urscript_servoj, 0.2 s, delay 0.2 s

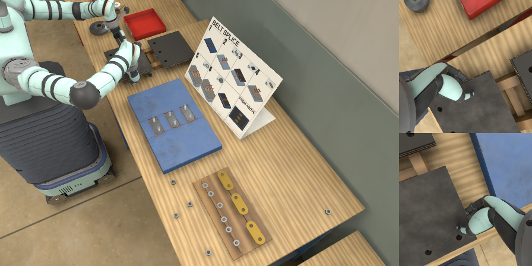R joints 99 83 -86 112 136 -85 140, 469 -211 895, -27 72 -63, 22 -60 -77, 13, tips 12 26 104, 18 52 105, 3 51 105. L joints 75 24 -38 98 116 -137 -127, 526 -28 897, 26 -72 -64, 22 -60 77, 12, tips 13 -28 104, 17 -53 105, 3 -53 105. Torso joints 156. Base. Camera 323 -1217 1887, 25 50 -83, 90 -44 0
servoj([1.7305, 1.4491, -1.5006, 1.9572, 2.3808, -1.4891, 2.4493]) # right
rq_move(215) # right
set_thumb([0.012, 0.026, 0.104]) # right
set_index([0.018, 0.052, 0.105]) # right
set_middle([0.003, 0.051, 0.105]) # right
servoj([1.3171, 0.4198, -0.6603, 1.7087, 2.0218, -2.3840, -2.2100]) # left
rq_move(216) # left
set_thumb([0.013, -0.028, 0.104]) # left
set_index([0.017, -0.053, 0.105]) # left
set_middle([0.003, -0.053, 0.105]) # left
set_torso([0.156])
set_base([0.000, 0.000, 0.0000])

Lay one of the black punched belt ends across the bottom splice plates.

servoj([1.7888, 1.4675, -1.4888, 1.9523, 2.4520, -1.5627, 2.4780]) # right
rq_move(254) # right
set_thumb([0.014, 0.041, 0.099]) # right
set_index([0.017, 0.042, 0.102]) # right
set_middle([0.003, 0.046, 0.103]) # right
servoj([1.4039, 0.4557, -0.6812, 1.6989, 2.1161, -2.3861, -2.1656]) # left
rq_move(255) # left
set_thumb([0.015, -0.043, 0.099]) # left
set_index([0.017, -0.043, 0.102]) # left
set_middle([0.003, -0.047, 0.103]) # left
